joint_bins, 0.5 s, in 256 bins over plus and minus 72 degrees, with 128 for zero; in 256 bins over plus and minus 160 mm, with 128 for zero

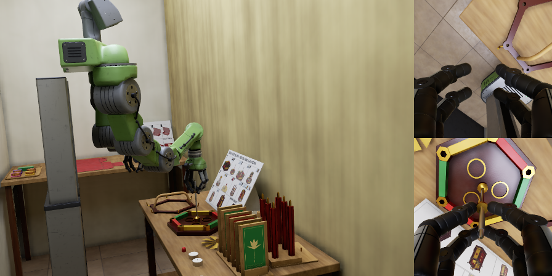R joints -48 24 21 61 129 136 39, 431 185 161, 0 0 -100, -73 68 0, 12, tips 18 -14 147, 18 13 146, -18 6 146, -18 -6 146. L joints 70 -17 79 45 128 137 -167, 223 592 200, -1 0 -100, 71 -71 0, 30, tips 18 23 147, 18 -23 147, -18 -23 147, -18 23 147. Torso joints 759. Base. Camera -53 -1528 642, 30 94 -14, 95 -31 -6

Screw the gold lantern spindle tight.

131 128 119 141 122 136 223 0 128 128 128 128 128 128 128 128 128 128 128 128 128 128 128 128 128 128 128 61 128 128 128 128 128 128 128 128 128 128 128 128 128 128 128 128
